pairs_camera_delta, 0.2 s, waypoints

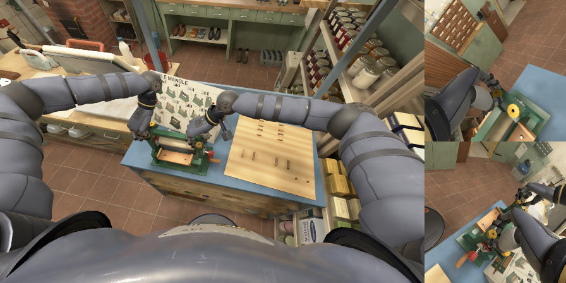R -54 8 612, 0 52 85, -99 11 -7, 17, tips 14 30 124, 24 63 126, 6 61 125, -10 41 56, -22 41 51. L -281 -33 636, 0 52 85, 61 -68 41, 16, tips 16 -30 124, 25 -60 126, 6 -63 125, -10 -41 57, -22 -42 52. Base. Camera 750, 0 -52 -85

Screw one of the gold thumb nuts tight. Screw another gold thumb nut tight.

R: position x=+0 y=+1 z=-3 rotation rx=+0.4 ry=-9.1 rz=-15.7 grip=+4 thumb thumb_x=+0 thumb_y=-3 thumb_z=+0 index index_x=+0 index_y=+3 index_z=+0 middle middle_x=+0 middle_y=+3 middle_z=+0 ring ring_x=+1 ring_y=+0 ring_z=+0 little little_x=+1 little_y=-1 little_z=+0 | L: position x=-1 y=+0 z=-2 rotation rx=-0.1 ry=-9.5 rz=-15.5 grip=+4 thumb thumb_x=+0 thumb_y=+3 thumb_z=+0 index index_x=+0 index_y=-3 index_z=+0 middle middle_x=+0 middle_y=-2 middle_z=+0 ring ring_x=+1 ring_y=+1 ring_z=+0 little little_x=+0 little_y=+0 little_z=+1 | base forward=+0 left=+0 turn_left=+0.0
